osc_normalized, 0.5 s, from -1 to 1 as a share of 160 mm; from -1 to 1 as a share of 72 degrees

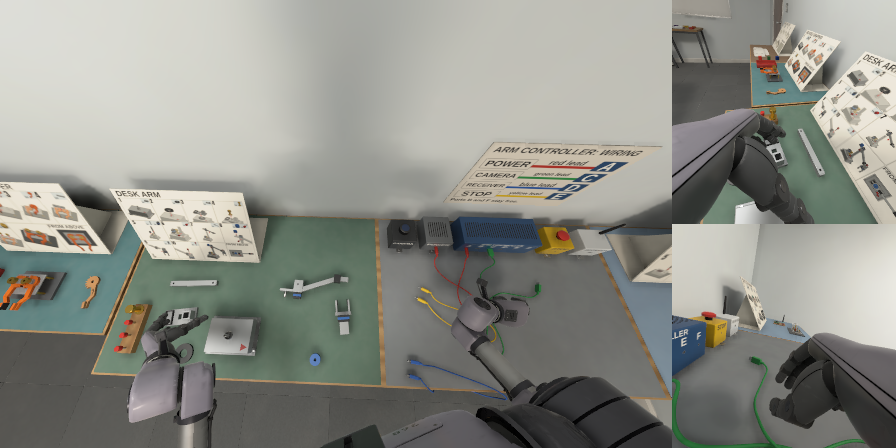R 121 -591 866, 16 -53 -83, -56 -75 37, 21, tips 15 29 124, 22 65 126, 5 65 125, -11 40 66, -27 38 59. L 367 370 993, 54 -29 -79, -28 -95 15, 96, tips 15 12 123, 26 -105 124, 5 -106 125, -16 -106 122, -40 -102 103. Base. Head -18 65. Camera 218 -19 1656, 40 -13 -91, -31 -95 0

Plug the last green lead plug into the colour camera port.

[-0.040, -0.128, 0.021, -0.022, 0.007, -0.023, 0.57, 0.000, 0.000, 0.000, 0.000, 0.000, 0.000, 0.000, 0.000, 0.000, 0.000, 0.000, 0.000, 0.000, 0.000, 0.000, 0.000, 0.000, 0.000, 0.000, 0.000, 0.000, -1.00, 0.000, 0.000, 0.000, 0.000, 0.000, 0.000, 0.000, 0.000, 0.000, 0.000, 0.000, 0.000, 0.000, 0.000, 0.000, 0.001, 0.002, 0.000, 0.000, 0.000]
